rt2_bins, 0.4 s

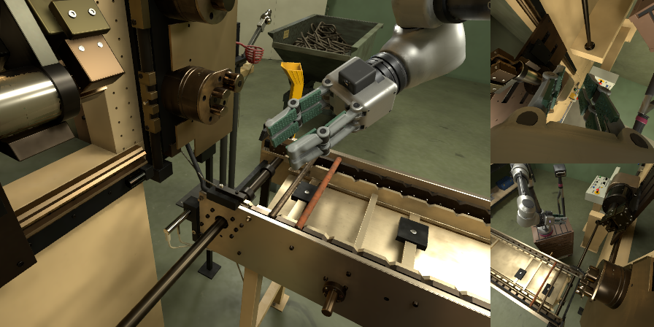R 535 93 1282, -15 87 -47, -92 -29 -25, 36. Camera 197 264 1486, 79 -26 -55, -27 -96 6

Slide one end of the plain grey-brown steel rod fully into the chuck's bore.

0 176 89 82 104 92 124 173
